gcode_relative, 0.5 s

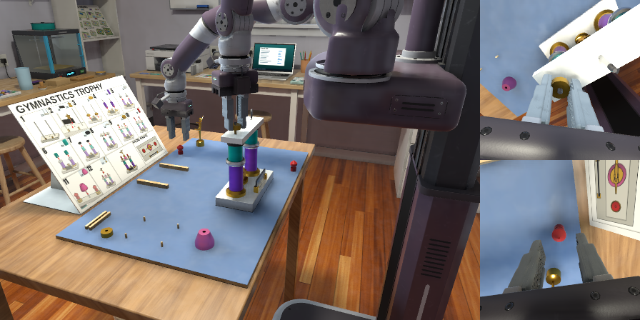R 602 -187 75, 0 0 -100, 100 -1 0, 42. L 310 54 221, 0 0 -100, -70 -71 0, 23. Base. Camera 41 790 471, 30 -86 -40, -94 -33 0

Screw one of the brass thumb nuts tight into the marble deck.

T2 G91 G1 X0.7 Y-0.1 Z-5.5 A0.0 B0.0 C0.0 S0.5
